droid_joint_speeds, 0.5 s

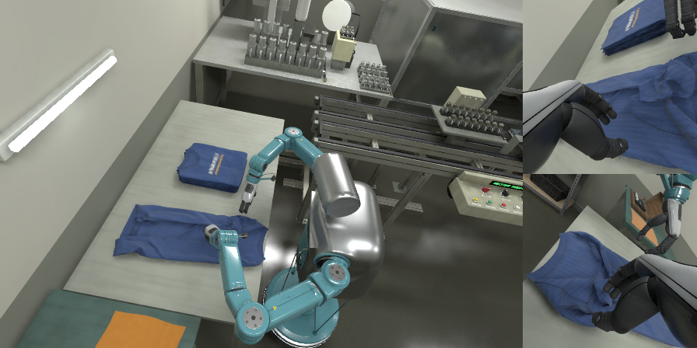R joints 90 58 -80 125 91 -57 -10, 427 -133 109, 1 0 -100, 27 96 0, 35, tips 15 22 124, 21 72 125, 4 72 125. L joints 104 43 -92 111 75 -55 29, 527 95 131, -1 0 -100, -72 70 0, 35, tips 15 -21 124, 21 -72 126, 4 -72 125. Torso joints 223. Base. Camera 378 682 1219, 1 -69 -73, -98 -15 13

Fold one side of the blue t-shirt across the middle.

[-0.23, -0.16, -0.13, 0.04, -0.14, 0.10, -0.28, 0.64, 0.000, 0.000, 0.000, 0.000, 0.000, 0.000, 0.000, 0.000, 0.000, 0.00, 0.00, 0.00, 0.00, 0.00, 0.00, 0.00, 0.63, 0.000, 0.000, 0.000, 0.000, 0.000, 0.000, 0.000, 0.000, 0.000, 0.000, 0.000, 0.000, 0.000]
